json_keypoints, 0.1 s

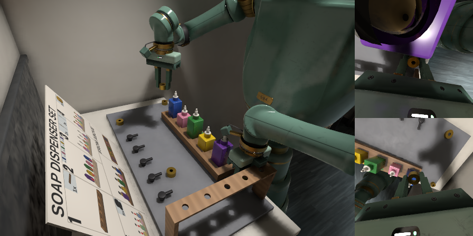R 393 -250 196, 0 0 -100, 59 -81 0, 29. L 310 120 28, 0 0 -100, -100 0 0, 29. Base. Camera 687 368 493, -42 -73 -54, -88 48 4
{"right": {"points": [392.4, -249.5, 316.2, 378.4, -230.0, 196.1, 407.2, -269.5, 196.3]}, "left": {"points": [309.6, 119.5, 147.7, 285.4, 119.9, 27.7, 334.5, 120.1, 27.8]}, "base": [0.0, 0.0, 0.000]}

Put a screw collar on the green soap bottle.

{"right": {"points": [390.4, -238.3, 317.9, 383.7, -231.1, 197.8, 398.0, -245.5, 197.9]}, "left": {"points": [309.5, 119.3, 147.7, 299.9, 119.7, 27.7, 319.9, 119.8, 27.8]}, "base": [0.2, 0.2, 0.000]}
